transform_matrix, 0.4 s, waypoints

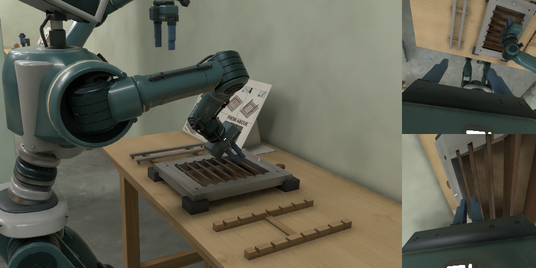R 565 -1 876, 70 0 -72, -72 0 -70, 11. L 395 197 1221, 0 0 -100, 0 -100 0, 92. Base. Camera -176 -1083 1344, 46 84 -29, 88 -48 1
right matrix: 0.001 -0.717 0.697 0.565 -1.000 0.000 0.001 -0.001 -0.001 -0.697 -0.717 0.876; gripper: 0.011
left matrix: 1.000 0.000 -0.001 0.395 0.000 -1.000 0.001 0.197 -0.001 -0.001 -1.000 1.221; gripper: 0.092
base: 0.000 0.000 0.000

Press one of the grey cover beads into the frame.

right matrix: 0.067 -0.732 0.678 0.555 -0.997 -0.069 0.025 -0.004 0.028 -0.678 -0.735 0.900
left matrix: 1.000 0.000 0.000 0.381 0.000 -1.000 0.002 0.212 0.000 -0.002 -1.000 1.185; gripper: 0.081
